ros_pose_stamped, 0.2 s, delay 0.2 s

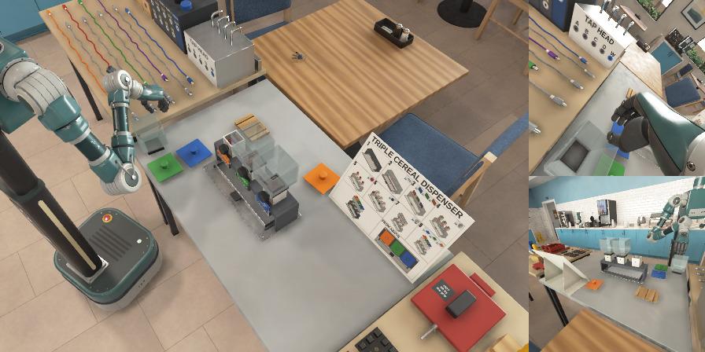R 403 -158 193, 0 1 -100, 95 -30 0, 20, tips 15 30 125, 21 64 125, 4 64 125, -12 65 122, -28 67 110. Base. Camera -283 -1125 1320, 48 33 -82, 57 -82 0
pose: {position: {x: 0.4031, y: -0.1579, z: 0.1926}, orientation: {x: -0.806, y: -0.592, z: -0.002, w: 0.002}}
gripper: {position: 0.0196}
thumb: {thumb_x: 0.0152, thumb_y: 0.0296, thumb_z: 0.1245}
index: {index_x: 0.0209, index_y: 0.0645, index_z: 0.1252}
middle: {middle_x: 0.0038, middle_y: 0.0639, middle_z: 0.1248}
ring: {ring_x: -0.0125, ring_y: 0.0649, ring_z: 0.1220}
little: {little_x: -0.0276, little_y: 0.0668, little_z: 0.1095}
base: {forward: 0.0000, left: 0.0000, turn_left: 0.000}

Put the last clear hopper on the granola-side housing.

pose: {position: {x: 0.4017, y: -0.1531, z: 0.1620}, orientation: {x: -0.806, y: -0.592, z: -0.003, w: 0.000}}
thumb: {thumb_x: 0.0153, thumb_y: 0.0296, thumb_z: 0.1239}
index: {index_x: 0.0209, index_y: 0.0641, index_z: 0.1252}
little: {little_x: -0.0275, little_y: 0.0667, little_z: 0.1095}
